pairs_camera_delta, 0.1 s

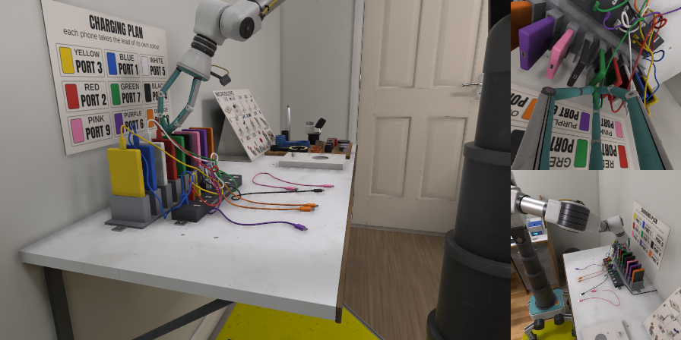R -218 -105 839, -43 89 14, -22 4 -97, 0, tips 0 -9 195, 3 3 200, -3 3 200. Base. Camera 286, -2 -97 -25

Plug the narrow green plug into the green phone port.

position x=-1 y=+3 z=+1 rotation rx=-0.8 ry=+0.8 rz=-3.0 grip=+72 thumb thumb_x=+0 thumb_y=+32 thumb_z=-15 index index_x=-47 index_y=-29 index_z=-35 middle middle_x=+49 middle_y=-29 middle_z=-36 | base forward=+0 left=+0 turn_left=+0.0
